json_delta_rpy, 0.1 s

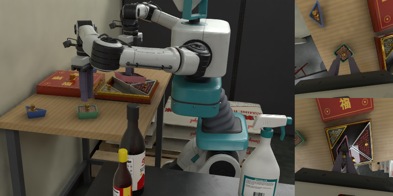R 340 -78 116, 1 -1 -100, -33 -94 0, 14. L 449 175 79, 0 0 -100, -17 -99 0, 31. Base. Camera 3 1379 562, 16 -92 -36, -98 -18 3

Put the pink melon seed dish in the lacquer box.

{"right": {"position": {"x": -3.7, "y": 10.2, "z": -2.0}, "rotation": {"roll": 0.0, "pitch": -0.1, "yaw": -0.3}, "grip": 0.00}}
